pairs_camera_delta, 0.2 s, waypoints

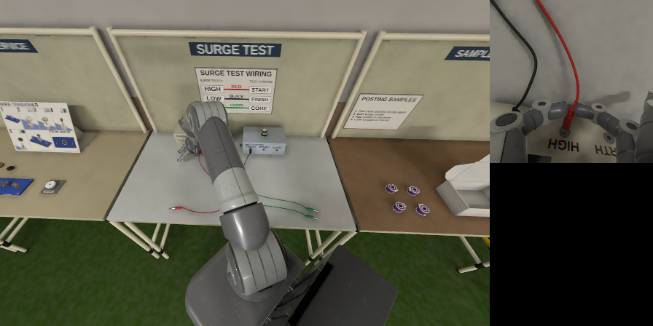R -268 -51 1165, -2 50 87, -99 9 -7, 7, tips 0 -17 158, 30 121 160, 0 13 160, -30 121 160. Base. Head -45 50. Camera 895, 0 -64 -77

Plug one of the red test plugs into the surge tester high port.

position x=+0 y=+0 z=+0 grip=-3 thumb thumb_x=+0 thumb_y=-2 thumb_z=+0 index index_x=+0 index_y=+4 index_z=-3 middle middle_x=+0 middle_y=-4 middle_z=+0 ring ring_x=+0 ring_y=+4 ring_z=-3 | base forward=+0 left=+0 turn_left=+0.0 | head pan=+0.1 tilt=+0.0
